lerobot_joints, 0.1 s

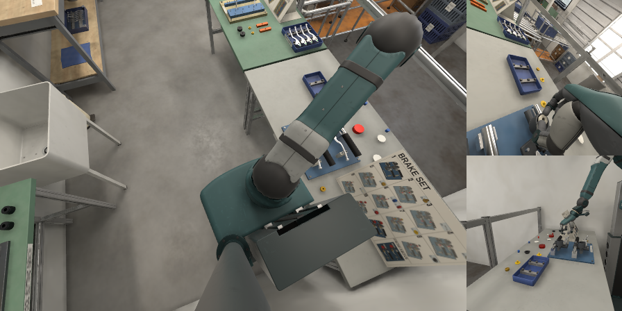R joints 68 49 108 -14 0, 289 -516 160, 0 1 -100, 38 -93 -1, 5, tips 18 32 107, 18 60 108, 6 45 64. Torso joints 852. Base. Head -25 68. Camera -9 149 928, 34 -16 -93, -42 -91 0
{"j1.pos": 67.6, "j2.pos": 48.7, "j3.pos": 108.4, "j4.pos": -13.7, "j5.pos": 0.2, "grip.pos": 6, "thumb_x.pos": 18.1, "thumb_y.pos": 32.0, "thumb_z.pos": 106.6, "index_x.pos": 18.2, "index_y.pos": 60.0, "index_z.pos": 108.2, "middle_x.pos": 6.1, "middle_y.pos": 44.7, "middle_z.pos": 64.5, "t1.pos": 851.9, "forward.pos": 0.0, "left.pos": 0.0, "turn_left.pos": 0.0, "pan.pos": -25.1, "tilt.pos": 68.1}

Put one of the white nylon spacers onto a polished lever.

{"j1.pos": 73.1, "j2.pos": 48.9, "j3.pos": 110.5, "j4.pos": -15.9, "j5.pos": 0.2, "grip.pos": 0, "thumb_x.pos": 18.1, "thumb_y.pos": 33.7, "thumb_z.pos": 104.9, "index_x.pos": 18.7, "index_y.pos": 55.6, "index_z.pos": 106.3, "middle_x.pos": 6.1, "middle_y.pos": 44.7, "middle_z.pos": 64.4, "t1.pos": 851.8, "forward.pos": -0.1, "left.pos": 0.0, "turn_left.pos": 0.0, "pan.pos": -25.1, "tilt.pos": 68.1}
